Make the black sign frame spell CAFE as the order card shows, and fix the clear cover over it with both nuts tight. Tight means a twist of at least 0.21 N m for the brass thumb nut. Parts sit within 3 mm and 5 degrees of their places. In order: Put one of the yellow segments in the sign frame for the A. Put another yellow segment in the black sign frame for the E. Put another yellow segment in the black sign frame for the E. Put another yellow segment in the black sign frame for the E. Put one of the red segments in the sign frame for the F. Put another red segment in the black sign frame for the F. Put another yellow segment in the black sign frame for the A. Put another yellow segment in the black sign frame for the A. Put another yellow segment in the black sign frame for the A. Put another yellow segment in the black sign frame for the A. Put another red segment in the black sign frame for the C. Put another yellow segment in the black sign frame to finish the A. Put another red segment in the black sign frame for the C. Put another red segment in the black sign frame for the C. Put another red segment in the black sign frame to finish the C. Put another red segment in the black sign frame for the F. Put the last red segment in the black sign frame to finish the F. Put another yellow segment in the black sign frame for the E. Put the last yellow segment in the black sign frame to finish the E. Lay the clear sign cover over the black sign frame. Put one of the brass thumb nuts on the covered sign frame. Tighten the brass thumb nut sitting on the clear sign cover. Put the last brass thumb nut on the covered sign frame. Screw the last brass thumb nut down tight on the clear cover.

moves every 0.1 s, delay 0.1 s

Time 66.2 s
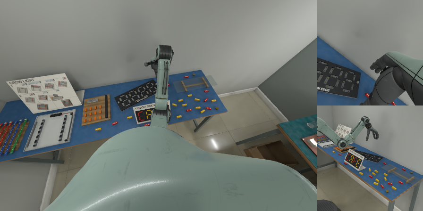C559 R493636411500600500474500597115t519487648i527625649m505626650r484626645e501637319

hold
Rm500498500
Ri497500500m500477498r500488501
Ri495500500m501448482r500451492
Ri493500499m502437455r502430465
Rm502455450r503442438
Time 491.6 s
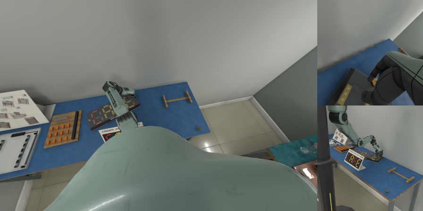C559 R434702402499600501587500548018t519529649i521579650m508552589r487548579e456634311

hold
Ri497510501
Ri497511501
R504501499
Ri497511501
Ri497512501
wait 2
R504501499500499500500i497513501
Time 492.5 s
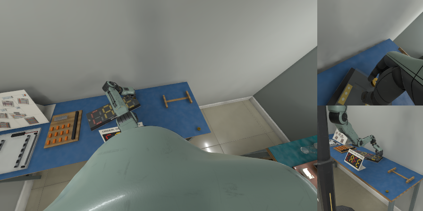C559 R434701402499600501587500549018t519529649i520581650m508552589r487548579e457634311

R502500499500494500500
R501500499500489500500
R501501500500487500500
R500501500500486500500i500498499
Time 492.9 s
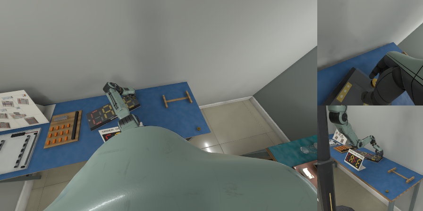C559 R434702402499600501579500561025t519529649i518593651m508553589r487548579e459639307

R499500500500486500500i501491499
R500500500500501500500i501491499
Ri501490499
Ri501491499
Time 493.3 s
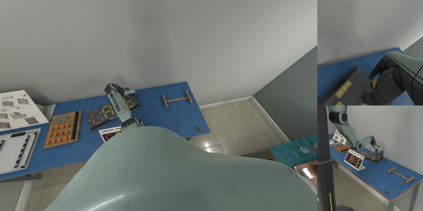C559 R433701402499600501576500565021t520529649i519586650m508552589r487548579e460640306

Ri500497500
hold
Rt500499500i500502500
R500500500500501500500t500495500i500506500
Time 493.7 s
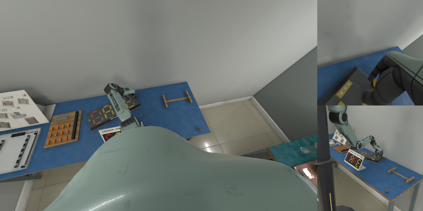C559 R434701402499600501576500565019t520529649i520582650m508552589r487548579e460640306

R500500501500503500500t500492500i500509500
R501500501500504500500t500492500i499509500
R501500500500504500500
R500500500500504500500
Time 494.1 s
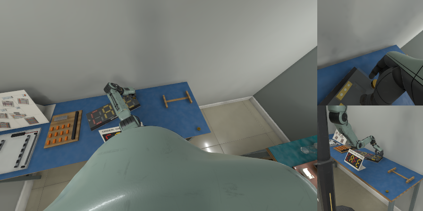C559 R434702402499600501580500561033t519521649i519592650m508552589r487548579e459638307

R500500500500504500500
R500499500500504500500
R500499500500504500500
R500500500500504500500
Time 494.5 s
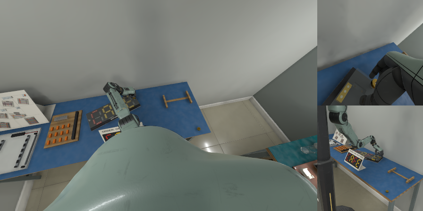C559 R434701402499600501583500556034t519520649i519593650m508552589r487548579e458637308

hold
hold
R500500500
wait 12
R501500500500497500500
R502500500500492500500
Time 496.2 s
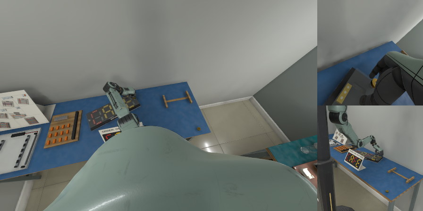C559 R434702402499600501584500554034t519520649i519593650m508552589r487548579e458637309

R503500499500488500500
R504500499500487500500
R504500499500487500500
R504500499500487500500
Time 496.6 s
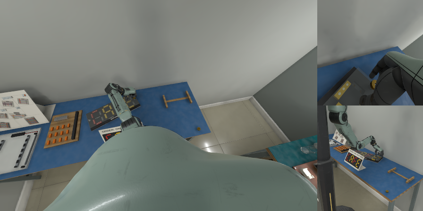C559 R435701402499600501573500569034t519520649i519593650m508552589r487548579e463642304

R504501500500487500500
R503501500501483500500
R503500500501480500500
R504500500500479500500
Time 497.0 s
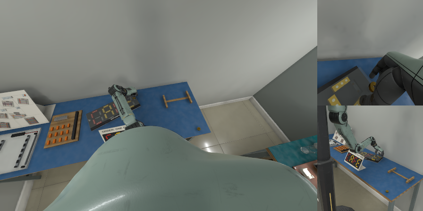C559 R436702402500600501557500582034t519520649i519593650m508552589r487548579e467646300

R504500500500479500500
R502500500500479500500
R502500500500480501500
R502500500500481501500
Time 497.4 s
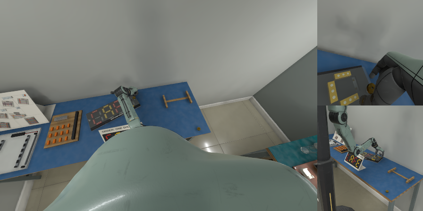C559 R438702402500600500524500597034t520520649i519593650m508552589r487548579e474651294

R502500500500481500500
R502500500500487500500
hold
R500500499
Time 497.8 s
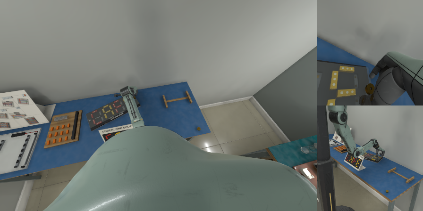C559 R439701402500600500501500600034t520520649i519593650m508552589r487548579e477652293

R500500499
hold
hold
hold
Rt500504500i500497500
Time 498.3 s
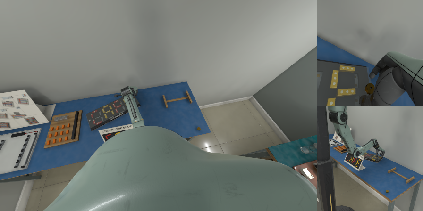C559 R439702402500600500501500600034t520520649i519593650m508552589r487548579e477652293

R500500499t500506500i500495500
Rt500506500
Ri500495500
Rt499503500i500495500
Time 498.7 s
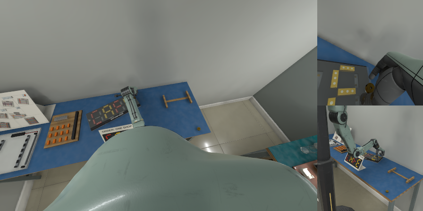C559 R439702401500600500501500600026t520526649i519589650m508552589r487548579e477653292

Rt500503500
R500501500t500504500i501495500
R500502501t500504500i501495500
Rt500504500
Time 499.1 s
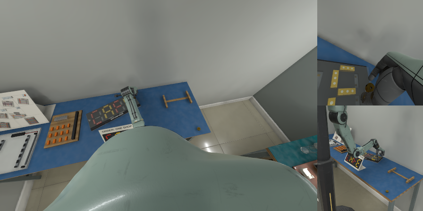C559 R439702402499600500501500600020t520529649i520583650m508552589r487548579e477653293

Rt500505500i500495500
Rt500505500i500495500
Rt500505500i500495500
Rt500505500i501494500
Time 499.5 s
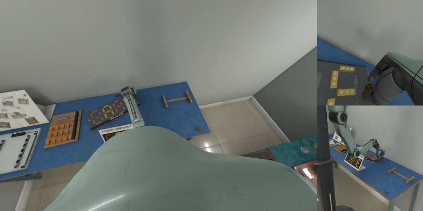C559 R439701402499600500501500600014t520533649i520579650m508552589r487548579e477652293

R500503499500500500500t500500499i501494500
Ri501494500
R500502500t500499500i501494500
Ri501493500
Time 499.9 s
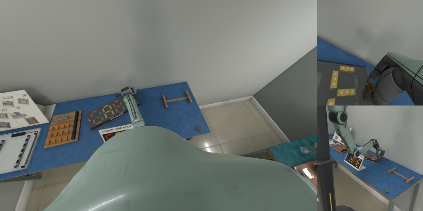C559 R439701402499600501501499600011t520533649i521572651m508552589r487548579e477653293

Ri501493499
Rt500503500i500496499
Rt500507498i501493497m500500499r500500499
Rt501511497i502489496m500499496r500500496
Rt501513497i502487496
Rm500500496r500500496
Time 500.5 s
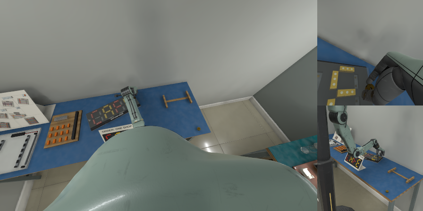C559 R439701402499600501501499600008t520534649i522569650m508552588r487548578e477653292

Rm500500496r500500497
R501503499m500500496r500500497
Rm500500496r500501497
hold
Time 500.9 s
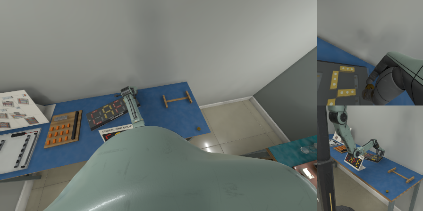C559 R439701402499600501501499600007t520535649i521569651m508552583r487548573e477653293

Rm500500496r500501497
hold
Rm500501497r500501497
hold
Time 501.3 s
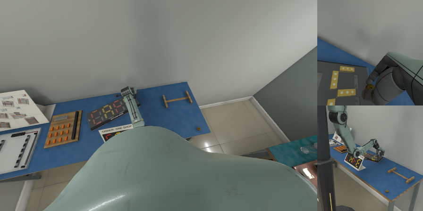C559 R439701402499600501501499600007t520535649i521569651m508552578r487550569e477653293

hold
Rm500501499r500502499
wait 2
R501502500500502500500
R501503500500506500500
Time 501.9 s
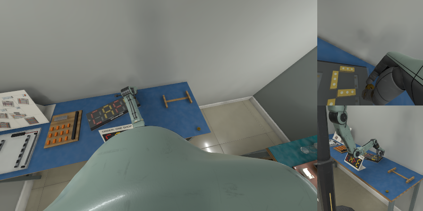C559 R439701402499600501502499600008t520535649i522569651m508554576r487552567e477653292

R501503499499509500500
R500502499499510500500
R501502499500511499500
R501503500500511499500
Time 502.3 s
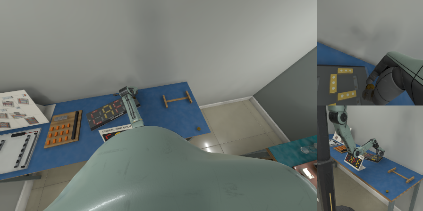C559 R438701402499600501513499599008t518535649i522568650m508554576r487552567e476652293

R500503500499511500500
R501502499499511500500t505512497
R501503499499511499500
R500503500500511499500t500507498
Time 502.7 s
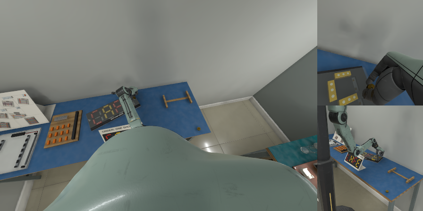C559 R438702402499600501531499595003t522539648i522567650m508554576r487552567e473650295

R500502499500510500500
R501502498499510500500
R501502499499511500500
R501503500499511499500
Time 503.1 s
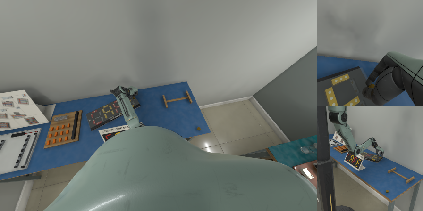C559 R438702403499600502546499589000t521540647i522565650m508554576r487552567e470648298

R501503500499511499500
R501502499500511500500t500508498i502492497
R501502499500510500500
R500503500499510500500i501492497
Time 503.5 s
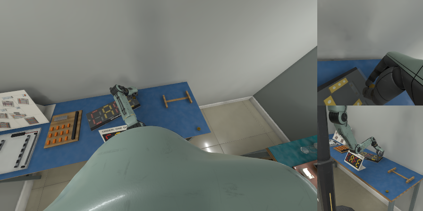C559 R438702403499600502560499580000t521541647i523563649m508554576r487552567e467645301

R500502500499511500500
R501502500499511499500
R501502500500511499500
R501502499500511500500t500505499
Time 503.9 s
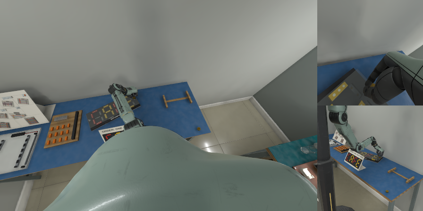C559 R438702404499600501572500569000t521544647i523560648m508554576r487552567e463642305

R500502500500510500500
R500502500500510499500
R500502500499509499500
R500502500499505500500i501494499
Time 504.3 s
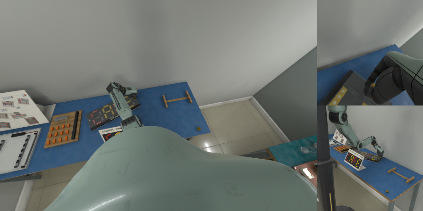C559 R438702404499600502581500558000t520544647i523560648m508554576r487552567e461639308

hold
Rt501505499i501494498
Rt500496502i499505502m500499506r500497506
R500503500500501499500t499500502i499504502m500498514r500496513
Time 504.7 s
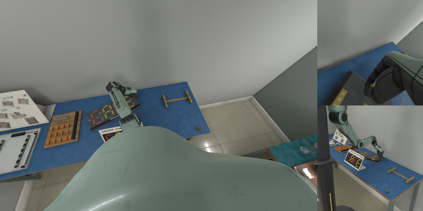C559 R438702404499600501584500555000t520544647i523558648m508554576r487552567e460637310

R500503500500505500500t499502501
R500503499500507500500t500504501
R501503500500508499500t500505500
R501503501499508499500t501506500
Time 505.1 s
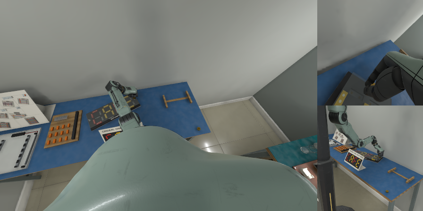C559 R438701405499600502588500548000t518545649i522562650m508552590r487548580e458634313

R501503501499508500500t502506498i501495498m500500499r500500499
R502502501500509500500t502510497i501491497m500500497r500500497
R502502501500509500500t503513496i502488496m500499496r500500496
R501501500500508499500i502487496m500500496r500500496
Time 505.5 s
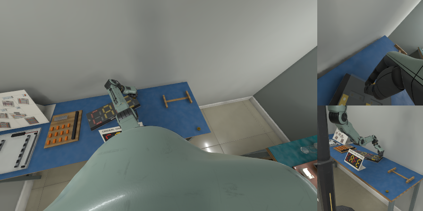C559 R438701405499600501593500538000t518547649i522561650m508552588r487548579e456630316

R500501500500508499500m500500496r500500496
R500502501500509500500t502514495i502487495m500500496r500500497
R500502501500509500500t503513496i502489496m500500496r500500497
R500502501500508500500t502503500i499503501m500501498r500502498
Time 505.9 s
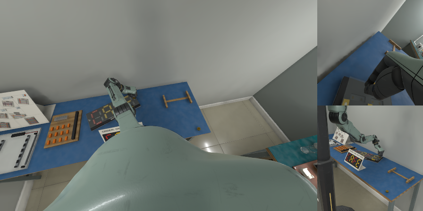C559 R438701405500600502597500525000t517547649i523559649m508552583r487548574e453623321

R500501501500508500500m500501502r500501502
R499499503500508501500m500500505r500500505
R501501500499506500500t503506498i501498499m500500505r500499505
R500500500500499500500t503507498i501495499
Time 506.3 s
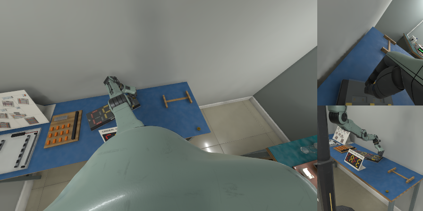C559 R438701406499600502599501513000t517547649i522563651m508552584r487549575e450612328

Rt502510496i501491497m500500499r500500499
Rt502513496i502487496m500500496r500500497
Rr500500497
Rm500500496r500500497
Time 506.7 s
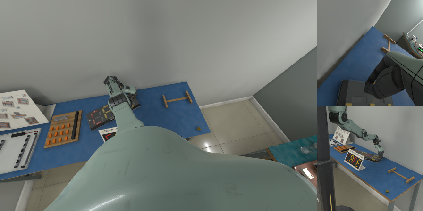C559 R438701406499600502599501514000t518549649i523562650m508552583r487549575e450613327

R500500500t502509497i501492497m500500497r500500497
Rt502502499i499499500m500500499r500500499
Rt501485500i497516501m500500505r500500504
Rt502476500i497526501m500500508r500500507
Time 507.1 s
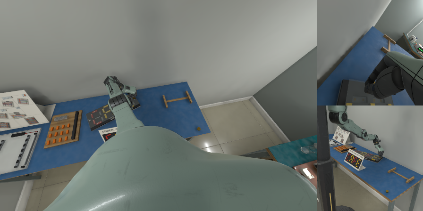C559 R438701405499600502599501514000t518548649i523562650m508552580r487549572e450614326

Rt501474500i497530500m499500507r500500506
Ri498523498m499500503
Ri500508499m500500502
hold
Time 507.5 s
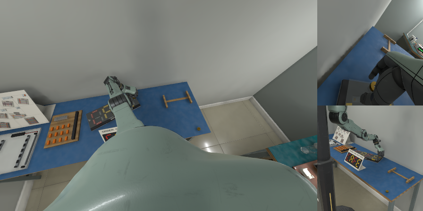C559 R438702405499600502599501514031t519522649i519592650m508552588r487549579e450614326

Ri500498500
hold
hold
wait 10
R502500499
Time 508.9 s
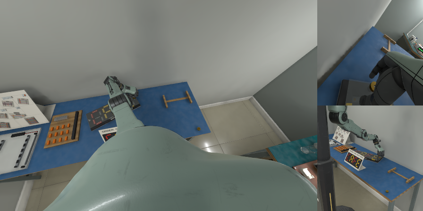C559 R438701405499600502599501514034t519519649i519593650m508552590r487549579e450614326

R503500498500499500500
R503500497
R503500498500499500500
R503501498
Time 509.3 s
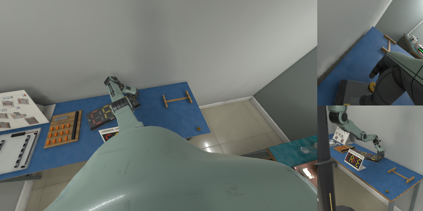C559 R439701405499600502599501515034t519519649i519593650m508552590r487549579e452620323

R502501499
R502500499
hold
R501500499
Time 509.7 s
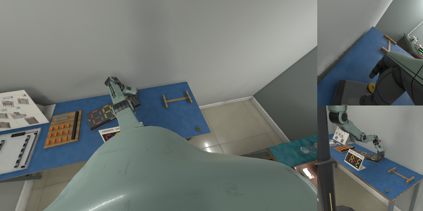C559 R440702404499600502599501515034t519519649i519593650m508552590r487549579e453621322

hold
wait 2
Rt500503500i500497500
Rt500505500i500495500
hold
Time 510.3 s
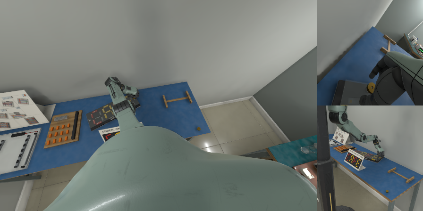C559 R440702404499600502599501515032t519521649i519591650m508552590r487549579e453622322

Rt500504500i500496500
Rt500504500i500496500
Rt500504500i500496500
Rt500504500i500496500
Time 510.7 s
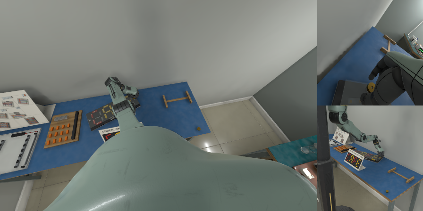C559 R440702404499600502599501515024t520526649i520586650m508552590r487549579e453622322

Rt500504500i501496500
Rt500504500i501496500
Rt500505500i501496500
Rt500505500i500496500
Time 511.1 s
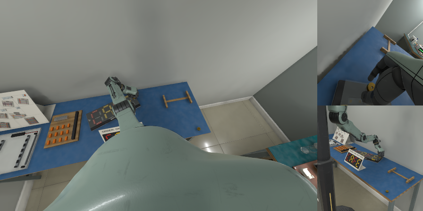C559 R440702404499600502599501515016t520532649i521581650m508552590r487549579e453622322

Rt500505500i500496500
Rt500504500i500496500
Rt499504500i500496500
Rt499505500i500496500
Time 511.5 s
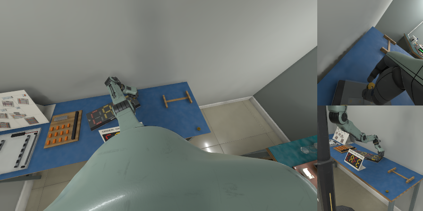C559 R440701404499600502599501515008t520537649i521576650m508552590r487549579e453622322

Rt500505500i501496500
Rt500505500i500501500
R500501499t500504499i500496499m500500499
Rt501508497i501492498m500500497r500500497
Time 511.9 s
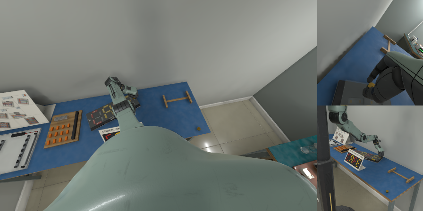C559 R440701404499600502599501515005t519540649i521575650m508552590r487549579e453622322

R501502500t501511496i502488497m500499496r500500496
Rm500500496
Rt501511497i501489497m500500496r500500497
Rm500500496r500500497
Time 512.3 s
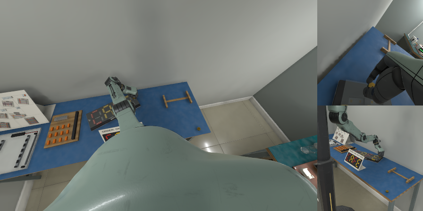C559 R440702404499600502599501515002t519541648i522571650m508552585r487549575e453622322

Rm500500496r500500497
R501502499t501511497m500500496r500501497
R500502499t502512497m500500496r500501497
hold
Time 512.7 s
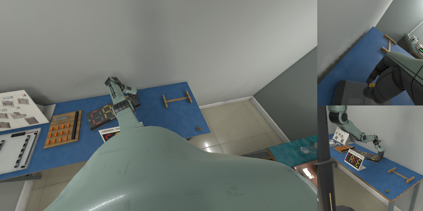C559 R440702404499600502599501515001t519541648i522571650m508552580r487549571e453621322

Ri501491497m500501497r500501497
R501502499
hold
R501502500m500501499r499501499
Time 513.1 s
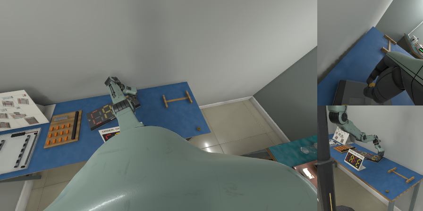C559 R440702404499600502599501515001t518542648i522570649m508553577r487550568e453621323

hold
R501502499
hold
R501502499
hold
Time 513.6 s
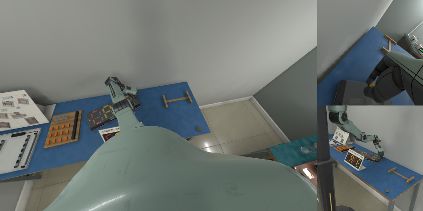C559 R440702405499600502599501515000t518543648i522569649m508554576r486551567e453620323

hold
R501503499
hold
R501502499
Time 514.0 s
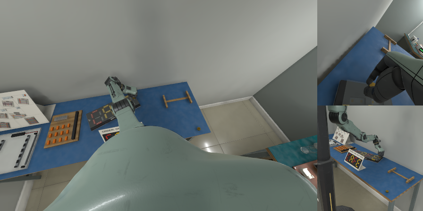C559 R440702405499600502599501515000t518544648i522569649m508554576r486551567e453620323

hold
R501502499500500500500
hold
R501502499
hold
